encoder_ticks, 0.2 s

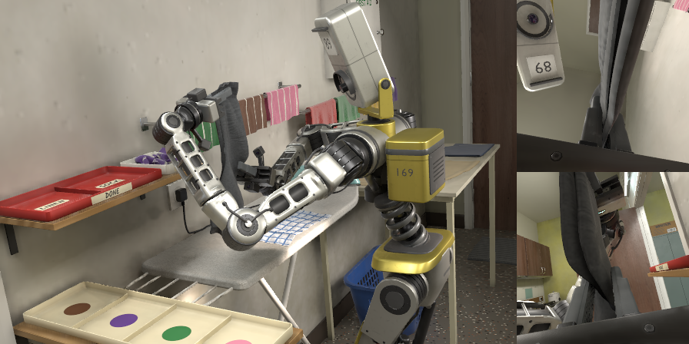R joints 85 -2 -106 92 -93 -46 -3, 328 263 1167, -5 86 50, 100 5 1, 21. L joints 45 59 8 97 164 -80 139, 319 287 1366, -12 -96 26, 99 -10 9, 4. Torso joints 421. Base. Camera -568 1483 1513, 55 -80 -24, -84 -54 -10
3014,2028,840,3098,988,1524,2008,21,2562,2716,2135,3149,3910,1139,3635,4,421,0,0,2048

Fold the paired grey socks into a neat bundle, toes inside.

3014,2028,840,3098,988,1524,2008,0,2562,2717,2135,3149,3910,1139,3636,0,421,0,0,2048
